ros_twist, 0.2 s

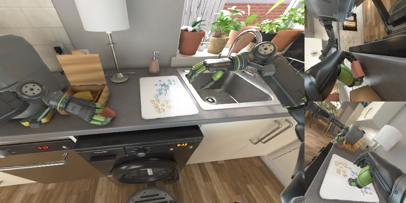R 468 -249 144, 10 45 -89, 19 86 47, 51, tips 15 14 124, 21 80 125, 4 80 125, -13 80 121, -28 83 109. L 425 181 32, 50 -45 -74, 67 74 0, 58, tips 16 -10 125, 23 -83 125, 6 -83 126, -10 -42 56, -22 -42 51. Base. Head -6 42. Camera 105 -9 386, 74 -8 -67, -11 -99 0

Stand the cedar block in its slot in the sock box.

right_twist: {linear: {x: 0.000, y: 0.000, z: 0.000}, angular: {x: 0.00, y: 0.00, z: 0.00}}
right_gripper: {position: 0.051}
right_thumb: {thumb_x: 0.000, thumb_y: 0.000, thumb_z: 0.000}
right_index: {index_x: 0.000, index_y: 0.000, index_z: 0.000}
right_middle: {middle_x: 0.000, middle_y: 0.000, middle_z: 0.000}
right_ring: {ring_x: 0.000, ring_y: 0.000, ring_z: 0.000}
right_little: {little_x: 0.000, little_y: 0.000, little_z: 0.000}
left_twist: {linear: {x: 0.000, y: 0.000, z: 0.000}, angular: {x: -0.02, y: -0.01, z: 0.00}}
left_gripper: {position: 0.044}
left_thumb: {thumb_x: 0.000, thumb_y: 0.000, thumb_z: 0.000}
left_index: {index_x: 0.000, index_y: 0.000, index_z: 0.000}
left_middle: {middle_x: 0.000, middle_y: 0.000, middle_z: 0.000}
left_ring: {ring_x: 0.000, ring_y: 0.000, ring_z: 0.000}
left_little: {little_x: 0.000, little_y: 0.000, little_z: 0.000}
cmd_vel: {linear: {x: 0.000, y: 0.000}, angular: {z: 0.00}}
head: {pan: 0.00, tilt: 0.00}
